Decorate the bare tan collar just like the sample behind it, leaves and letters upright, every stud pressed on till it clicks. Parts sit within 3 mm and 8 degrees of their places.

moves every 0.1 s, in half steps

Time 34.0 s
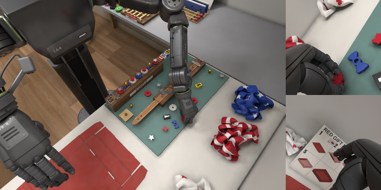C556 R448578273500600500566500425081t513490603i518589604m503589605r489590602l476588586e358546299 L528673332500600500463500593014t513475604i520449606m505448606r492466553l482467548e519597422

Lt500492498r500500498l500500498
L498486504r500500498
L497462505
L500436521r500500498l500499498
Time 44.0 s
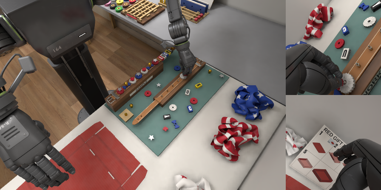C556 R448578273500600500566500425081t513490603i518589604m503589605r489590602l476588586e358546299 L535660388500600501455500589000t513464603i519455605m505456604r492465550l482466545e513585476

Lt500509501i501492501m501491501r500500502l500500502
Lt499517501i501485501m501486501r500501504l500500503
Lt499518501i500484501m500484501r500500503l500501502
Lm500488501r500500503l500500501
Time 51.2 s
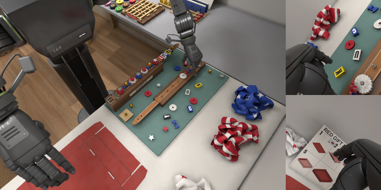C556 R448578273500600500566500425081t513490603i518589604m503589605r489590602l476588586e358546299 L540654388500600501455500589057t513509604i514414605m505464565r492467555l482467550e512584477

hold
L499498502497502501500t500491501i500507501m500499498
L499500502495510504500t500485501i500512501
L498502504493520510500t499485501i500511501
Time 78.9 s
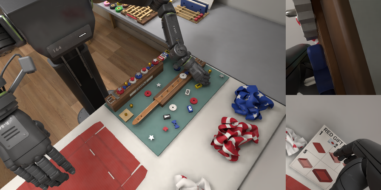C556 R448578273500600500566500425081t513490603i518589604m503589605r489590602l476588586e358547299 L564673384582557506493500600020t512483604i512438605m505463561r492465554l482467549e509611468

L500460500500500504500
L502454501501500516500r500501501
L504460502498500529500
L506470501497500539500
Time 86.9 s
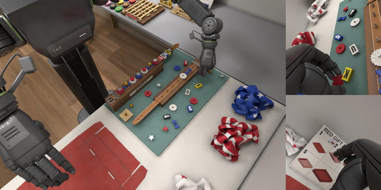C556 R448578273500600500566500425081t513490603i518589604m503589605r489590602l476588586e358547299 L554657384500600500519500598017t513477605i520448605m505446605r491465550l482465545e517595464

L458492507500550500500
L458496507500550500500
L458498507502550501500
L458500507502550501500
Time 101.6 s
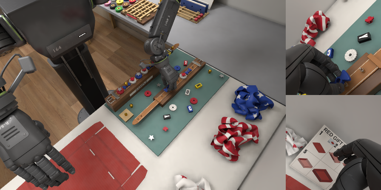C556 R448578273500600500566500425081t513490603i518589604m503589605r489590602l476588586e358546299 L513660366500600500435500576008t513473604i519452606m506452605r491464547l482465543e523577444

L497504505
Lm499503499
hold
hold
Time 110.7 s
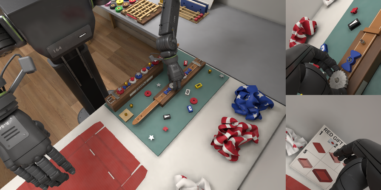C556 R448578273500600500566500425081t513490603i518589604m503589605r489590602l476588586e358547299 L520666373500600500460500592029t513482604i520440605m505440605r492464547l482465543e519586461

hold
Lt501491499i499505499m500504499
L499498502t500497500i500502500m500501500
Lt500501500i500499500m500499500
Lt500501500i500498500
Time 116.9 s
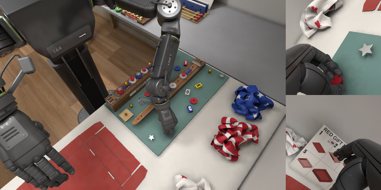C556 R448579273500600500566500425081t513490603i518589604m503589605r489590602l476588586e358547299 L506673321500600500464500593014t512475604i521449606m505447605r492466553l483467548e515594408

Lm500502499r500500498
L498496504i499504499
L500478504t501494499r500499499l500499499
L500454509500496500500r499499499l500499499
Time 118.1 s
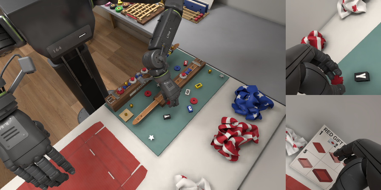C556 R448579273500600500566500425081t513490603i518589604m503589605r489590602l476588586e358547299 L512655345500600499433501575014t513475604i520449605m505448605r492465550l482466545e522585430

L529502608502456501500
L527504607502454501500
L527510603503456499500
L525516595503460499500e496506559
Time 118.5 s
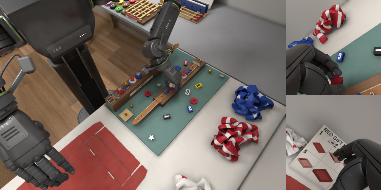C556 R448578273500600500566500425081t513490603i518589604m503589605r489590602l476588586e358547299 L517656362500600499416500555014t513475604i520449605m505448605r492465549l482466545e522586443

L520524574503468499500e497504544
L513528552500478500500e497506528
L506522528500488500500
hold
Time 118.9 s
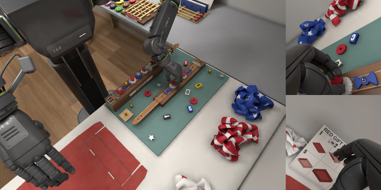C556 R448578273500600500566500425081t513490603i518589604m503589605r489590602l476588586e358547299 L520660373500600500409500542014t513475604i520449605m505448605r492465549l482466545e522587449

hold
hold
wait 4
L498500499
hold
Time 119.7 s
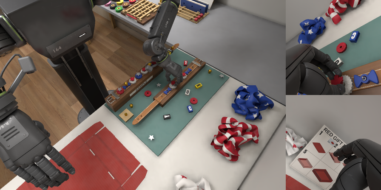C556 R448578273500600500566500425081t513490603i518589604m503589605r489590602l476588586e358547299 L520660373500600500409500541014t513475604i520449605m505448605r492465549l482466545e522587449

Lt500493498i499504499l500499499
hold
hold
L499502502500504500500
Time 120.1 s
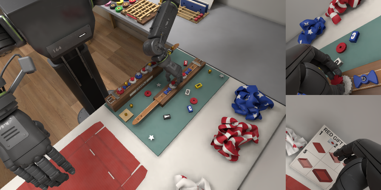C556 R448578273500600500566500425081t513490603i518589604m503589605r489590602l476588586e358547299 L520661373500600500409500541014t512475604i520449606m505448605r492465549l482465544e522588449

L499506502500506500500
L499510502
L498510504
hold
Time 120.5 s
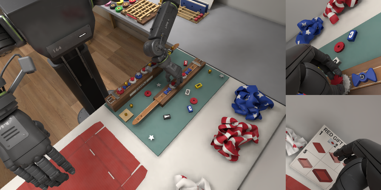C556 R448578273500600500566500425081t513490603i518589604m503589605r489590602l476588586e358547299 L520662373500600500410500543014t512475604i520449606m505448605r492465549l482465544e522588449

L497502501
hold
hold
hold
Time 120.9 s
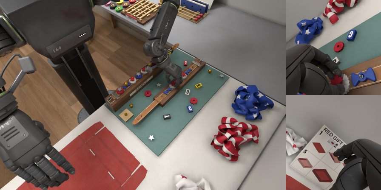C556 R448578273500600500566500425081t513490603i518589604m503589605r489590602l476588586e358547299 L520662373500600500410500543014t512475604i520449606m505448605r492465549l482465544e522588449

L499502502t501489497i499507497m500504498
L499506502t501486496i499509497m500506498r500499499
L499508502t502485496l500500499
L499508502r500499498
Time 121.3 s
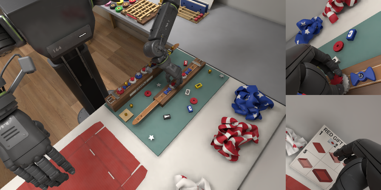C556 R448578273500600500566500425081t513490603i518589604m503589605r489590602l476588586e358547299 L520663373500600500410500543012t512474604i521450605m506448605r492464548l481465544e522589449

hold
L499506502
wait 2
L499500502t503490497i498506498m499504498
L499498502t503492498i498505499m499503499
L499494502t503494499i498504499m500502499
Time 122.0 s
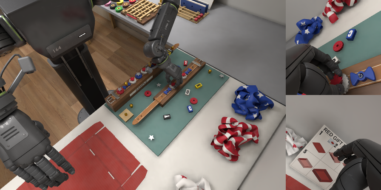C556 R448579273500600500566500425081t513490603i518589604m503589605r489590602l476588586e358547299 L520663373500600500410500543013t512475604i521450605m505448605r492464547l481465543e521589449

L497492501t503495499i499503499m500501500r500501501l501500501
L497490501t502496499r500501502l501501502
L497490501t502496499m500501500r500501503
L499490502t501497499i499503499r500501503l500501502
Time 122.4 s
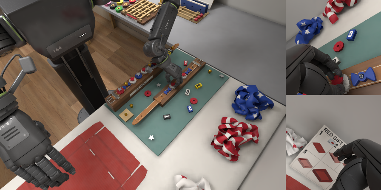C556 R448579273500600500566500425081t513490603i518589604m503589605r489590602l476588586e358547299 L520663373500600500410500543014t513475605i520449606m505447606r492465548l482466544e522589449

Lm500501499r500501503l500500502
Ll500500502
Lt501498500r500500502
Lt500499500l500501502
hold
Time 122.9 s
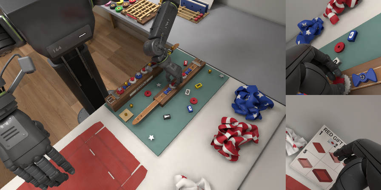C556 R448578273500600500566500425081t513490603i518589604m503589605r489590602l476588586e358547299 L520662373500600500410500543012t513474604i520450605m505448605r492466553l482467548e521588450

L501492498i500501500l500500501
L506476494500502500500i500499500r500500499l500499499
L522468480500504500500t500501500m500499500
L545474463500506500500t500506500i500491500m500494500r500500501l501500500
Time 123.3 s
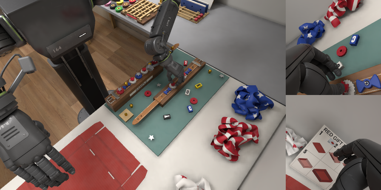C556 R448578273500600500566500425081t513490603i518589604m503589605r489590602l476588586e358547299 L522658371500600500411500545013t513474604i520450605m505448605r492465552l482466547e522587450

L567484445500508500500t500508500i500490500m500491500l500500501e504486462
L581492432500510500500i500491500r500501502e506488455
L582498430498512499500r500500502l500500501e504492446
L576506434498512499500l501501502
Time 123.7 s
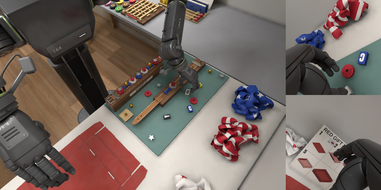C556 R448579273500600500566500425081t513490603i518589604m503589605r489590602l476588586e358547299 L535658360499600500413499550029t513482604i520440605m505440605r492466554l482466548e522585443

L560514450r500500501
L536524470499506497500
L518526487
hold
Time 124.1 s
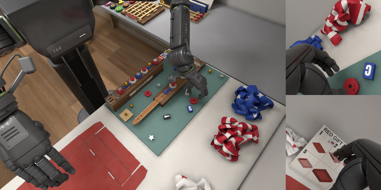C556 R448578273500600500566500425081t513490603i518589604m503589605r489590602l476588586e358547299 L542661354500600501415500553030t513482604i520439605m505439605r492466555l483467550e523587437

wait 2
L497500501
hold
L497502501t500504500i500497500m500496500
L499516502t500507500i500493500m500493500
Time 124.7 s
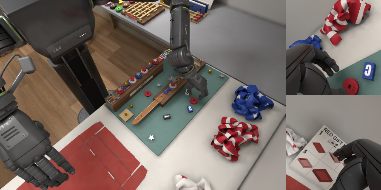C556 R448578273500600500566500425081t513490603i518589604m503589605r489590602l476588586e358547299 L542662354500600500415500553031t513482604i520439605m505439605r492466555l483467550e523587437

L499532502
L499546502
L501550503500498500500
L499544502
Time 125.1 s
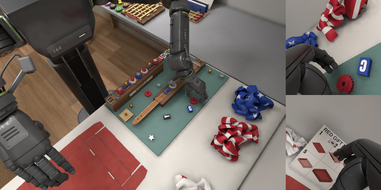C556 R448578273500600500566500425081t513490603i518589604m503589605r489590602l476588586e358547299 L542669354500600500415500553043t513489604i520433605m505433605r492466555l483467550e522591435

L499532502
L497518501
hold
hold
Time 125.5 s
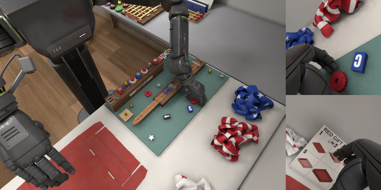C556 R448578273500600500566500425081t513490603i518589604m503589605r489590602l476588586e358547299 L542673354500600500415500552043t513489604i520433605m505432605r492466555l483467550e522593434

hold
Lt500497500i500503500m500502500
Lt500495500i500505500m500504500
Lt500495500
Lt500495500i500505500m500504500
Li500505500m500504500
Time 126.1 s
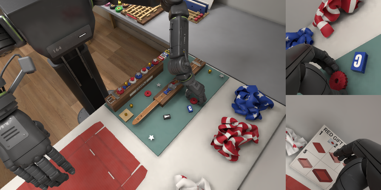C556 R448578273500600500566500425081t513490603i518589604m503589605r489590602l476588586e358547299 L542673354500600500415500552034t513484604i520437605m505436605r492466555l483467550e522593434

Lt500497500i500505500m500504500
Lt500501500i500505500m500504500
Lt500499500i500501500m500499500
Lt500494499i500502499m500501500l500500499
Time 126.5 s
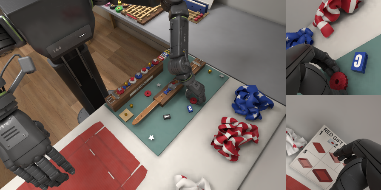C556 R448578273500600500566500425081t513490603i518589604m503589605r489590602l476588586e358547299 L542673354500600500415500552032t513485604i520441606m505439605r492466555l483467550e522593434

Lt501488498i500503499m500502499r500500497l500500498
Lt501487498i499505499m500505499
Li499506499m500506499l501500498
Li499507499r500500498l501500498
Lr500500498
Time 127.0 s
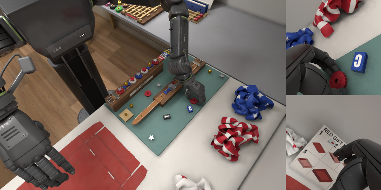C556 R448578273500600500566500425081t513490603i518589604m503589605r489590602l476588586e358547299 L542673354500600500415500552029t513482604i520441605m505439605r492466552l483467547e522593434

Lm500506498r499500498l500500498
hold
Lr500500498l500500498
L498486504e502488501
L499462506e504476509
L502436522500504500500t501488498r500499498l500499499e506462535
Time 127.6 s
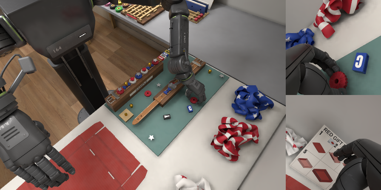C556 R448579273500600500566500425081t513490603i518589604m503589605r489590602l476588586e358547299 L542671355500600500415500552029t513482604i520441605m505440605r492466549l482467544e522591434

L505416550500508500500e506454566
L511420583500514500500
L514438611500518500500
L517462631500522500500
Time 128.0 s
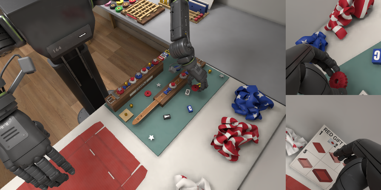C556 R448579273500600500566500425081t513490603i518589604m503589605r489590602l476588586e358546299 L544660363501600500418501557029t513482605i520441605m505440605r492465548l482466544e522584450

L518482641501522503500
L518498641501522503500t501488497r499499499l500499499
L517508635502522501500
L513516616500518500500
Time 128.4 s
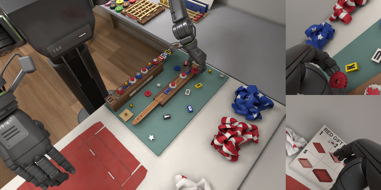C556 R448578273500600500566500425081t513490603i518589604m503589605r489590602l476588586e358547299 L547657389500600500427500568028t513482604i520441605m505440605r491465547l482466543e514583473

L510524584500514500500
L505526550
L503518524
hold
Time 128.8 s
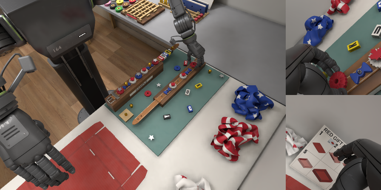C556 R448578273500600500566500425081t513490603i518589604m503589605r489590602l476588586e358547299 L548661400500600500431500572028t513482604i520441605m505440605r491465547l482465543e509583481

L498500504
hold
hold
L497506501500502500500
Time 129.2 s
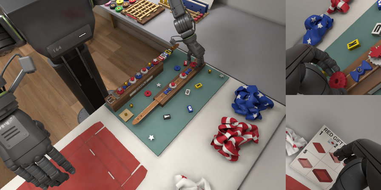C556 R448578273500600500566500425081t513490603i518589604m503589605r489590602l476588586e358547299 L548661401500600500431500572028t513482604i520441605m505440605r491465547l482465543e509583481

L497516501
L497524501
L497526501
L496518500
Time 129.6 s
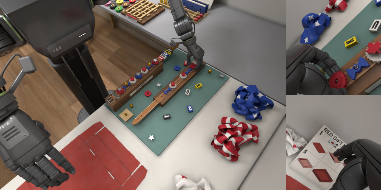C556 R448578273500600500566500425081t513490603i518589604m503589605r489590602l476588586e358547299 L548665401500600500432500573028t513482604i520441605m505440605r491465547l482465543e510584480

hold
L497502501
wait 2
Lt500494499i499503499m500503499
Lt500499500i500500501m500500501
Lt500501500i500499500m500499500
Lt500502500i500498500m500498500
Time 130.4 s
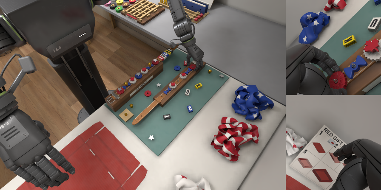C556 R448578273500600500566500425081t513490603i518589604m503589605r489590602l476588586e358547299 L548666401500600500432500573031t513483604i520440606m505438605r491465547l482465543e510584480

Lt500502500i500498500m500498500
Lt500503500i500497500m500497500
Lt500503500i500496500m500497500
Li500496500r500502502l501502502
Lr500501505l500501505
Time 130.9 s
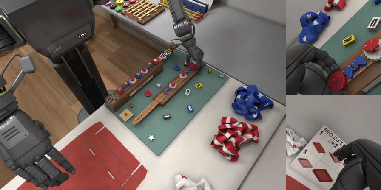C556 R448578273500600500566500425081t513490603i518589604m503589605r489590602l476588586e358547299 L548666401500600500432500573038t513487604i520436606m505435605r491465547l482466543e510584479

Lr500501504l500501504
L500488500r500500503
L498468499r500499503l500500501
L512452495l500500501
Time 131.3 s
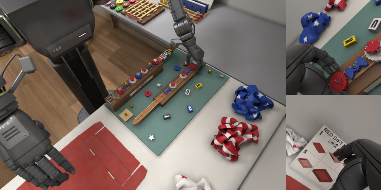C556 R448578273500600500566500425081t513490603i518589604m503589605r489590602l476588586e358547299 L548664401500600500432500573040t513487604i520434606m505435605r491466552l482467547e510584480

L534446486r500500503l500500501
L563456475l501500501
L588474465l501500501
L604488458l501500501e540492424
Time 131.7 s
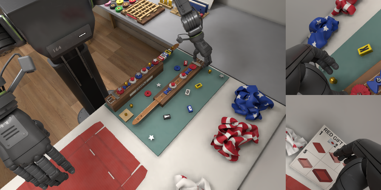C556 R448578273500600500566500425081t513490603i518589604m503589605r489590602l476588586e358547299 L557657398500600500432500573040t513487604i520434606m505435605r491466555l482467548e512583477

L609494456r500500501l500500501e541496413
L608498458499502497500l500500501e538496407
L599504462
L579510470
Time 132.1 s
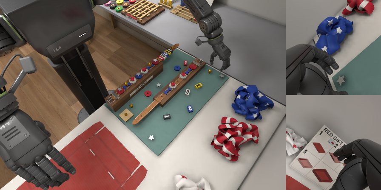C556 R448579273500600500566500425081t513490603i518589604m503589605r489590602l476588586e358546299 L576657391499600500432499574040t513487604i520434606m505435605r491466556l482467549e519583462

L551524481
L525526491
hold
L500508500
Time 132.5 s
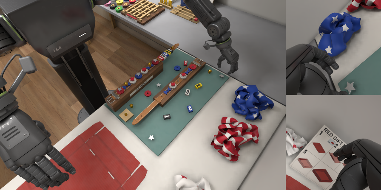C556 R448578273500600500566500425081t513490603i518589604m503589605r489590602l476588586e358546299 L582661388500600500432500574040t513487604i520434606m505435605r491466556l482467550e521585455

hold
hold
hold
L499516502t500497500i500504499m500503500
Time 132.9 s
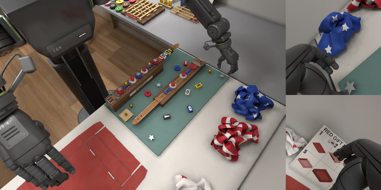C556 R448578273500600500566500425081t513490603i518589604m503589605r489590602l476588586e358546299 L583661388500600500432500574040t513487604i520434606m505435605r491466556l482467550e521585455

L499532502t500495500i500506499m500505500
L498548504
L499550502t500496500i500503500m500504500
L497544501t500497500m500501500r500500499
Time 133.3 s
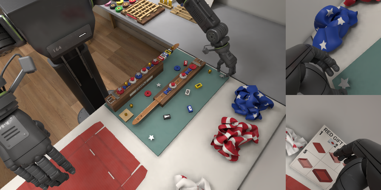C556 R448578273500600500566500425081t513490603i518589604m503589605r489590602l476588586e358546299 L583668388500600500433500574030t513483604i520440605m505440605r491466556l482467550e521589452

L497532501t500499500m500501500r500501500
L497518501t500498500i500501500m500501500
Lt500493499i499504500m500504499r500500499l500500499
Lt500498500i500501500m500501500r500499500l501500500
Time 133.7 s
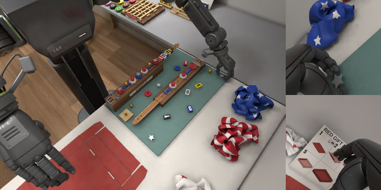C556 R448578273500600500566500425081t513490603i518589604m503589605r489590602l476588586e358546299 L583673388500600500432500574025t513480604i520442605m505441605r491467556l482467549e521591450

L497498501t500501500i500499500l500500501
Lr500500501
Li500499500m500499500
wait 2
L496496500
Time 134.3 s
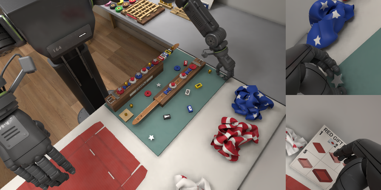C556 R448578273500600500566500425081t513490603i518589604m503589605r489590602l476588586e358546299 L583673388500600500432500574026t513480604i520441605m505441605r492466556l482467550e521591450

hold
hold
hold
Lt500497500i500502500m500502500
Lt500495500i500504500m500504500
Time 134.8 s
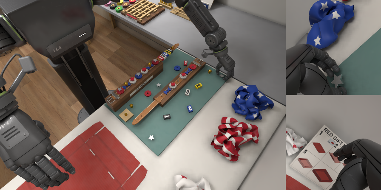C556 R448578273500600500566500425081t513490603i518589604m503589605r489590602l476588586e358546299 L583673388500600500432500574026t513480604i520441605m505441605r492466556l482467550e521591450

Li500504500m500504500
Lt500496500i500504500m500504500
Lt500496500i500504500m500504500
Li500504500m500504500
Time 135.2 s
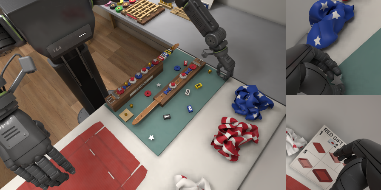C556 R448578273500600500566500425081t513490603i518589604m503589605r489590602l476588586e358546299 L583673388500600500432500574015t513475604i520446605m505446605r492466556l482467550e521591450

Lt500496500i500505500m500504500
Lt499496500i500505500m500504500
Lt499498500i500505500m500505500
Lt500501500i500501500m500505500
